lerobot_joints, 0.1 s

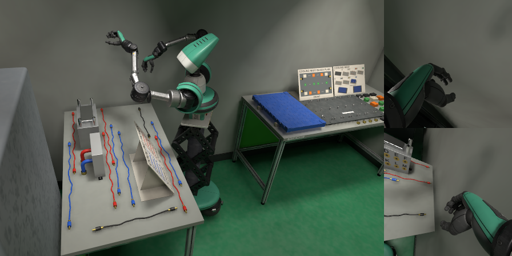R joints -1 131 27 128 103 -56 58, 415 -201 1204, 0 0 -100, 100 0 0, 28, tips 15 25 124, 21 68 125, 4 68 126, -12 69 122, -28 71 109. L joints 107 32 -71 96 22 -42 11, 615 11 1480, 99 9 -12, -14 82 -55, 28, tips 15 -25 125, 24 -69 125, 6 -68 125, -10 -40 66, -22 -40 59. Torso joints 320. Base. Camera -251 1761 2093, 12 -82 -56, -98 -20 8
{"right_j1.pos": -1.0, "right_j2.pos": 130.9, "right_j3.pos": 26.6, "right_j4.pos": 128.3, "right_j5.pos": 102.8, "right_j6.pos": -55.5, "right_j7.pos": 57.9, "right_grip.pos": 29, "right_thumb_x.pos": 15.2, "right_thumb_y.pos": 25.4, "right_thumb_z.pos": 124.4, "right_index_x.pos": 21.0, "right_index_y.pos": 68.4, "right_index_z.pos": 125.4, "right_middle_x.pos": 4.1, "right_middle_y.pos": 68.1, "right_middle_z.pos": 125.6, "right_ring_x.pos": -12.4, "right_ring_y.pos": 69.0, "right_ring_z.pos": 121.7, "right_little_x.pos": -27.9, "right_little_y.pos": 71.4, "right_little_z.pos": 109.2, "left_j1.pos": 107.2, "left_j2.pos": 32.4, "left_j3.pos": -71.2, "left_j4.pos": 96.2, "left_j5.pos": 22.2, "left_j6.pos": -42.3, "left_j7.pos": 10.6, "left_grip.pos": 30, "left_thumb_x.pos": 15.2, "left_thumb_y.pos": -24.9, "left_thumb_z.pos": 124.6, "left_index_x.pos": 23.8, "left_index_y.pos": -68.6, "left_index_z.pos": 125.4, "left_middle_x.pos": 6.0, "left_middle_y.pos": -68.1, "left_middle_z.pos": 125.3, "left_ring_x.pos": -9.7, "left_ring_y.pos": -40.3, "left_ring_z.pos": 66.2, "left_little_x.pos": -21.5, "left_little_y.pos": -39.6, "left_little_z.pos": 59.2, "t1.pos": 320.5, "forward.pos": 0.0, "left.pos": 0.0, "turn_left.pos": 0.0}

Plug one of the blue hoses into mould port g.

{"right_j1.pos": -1.1, "right_j2.pos": 130.9, "right_j3.pos": 26.5, "right_j4.pos": 128.4, "right_j5.pos": 102.7, "right_j6.pos": -55.4, "right_j7.pos": 58.0, "right_grip.pos": 29, "right_thumb_x.pos": 14.6, "right_thumb_y.pos": 25.0, "right_thumb_z.pos": 124.9, "right_index_x.pos": 21.0, "right_index_y.pos": 67.9, "right_index_z.pos": 125.4, "right_middle_x.pos": 4.1, "right_middle_y.pos": 68.3, "right_middle_z.pos": 125.7, "right_ring_x.pos": -12.5, "right_ring_y.pos": 68.9, "right_ring_z.pos": 121.8, "right_little_x.pos": -27.9, "right_little_y.pos": 71.2, "right_little_z.pos": 109.2, "left_j1.pos": 109.0, "left_j2.pos": 36.0, "left_j3.pos": -79.6, "left_j4.pos": 98.4, "left_j5.pos": 4.3, "left_j6.pos": -28.8, "left_j7.pos": -2.4, "left_grip.pos": 29, "left_thumb_x.pos": 15.3, "left_thumb_y.pos": -25.0, "left_thumb_z.pos": 124.6, "left_index_x.pos": 23.8, "left_index_y.pos": -68.4, "left_index_z.pos": 124.6, "left_middle_x.pos": 6.0, "left_middle_y.pos": -68.2, "left_middle_z.pos": 125.4, "left_ring_x.pos": -9.7, "left_ring_y.pos": -40.6, "left_ring_z.pos": 65.9, "left_little_x.pos": -21.3, "left_little_y.pos": -39.6, "left_little_z.pos": 59.1, "t1.pos": 321.2, "forward.pos": 0.0, "left.pos": 0.0, "turn_left.pos": 0.0}
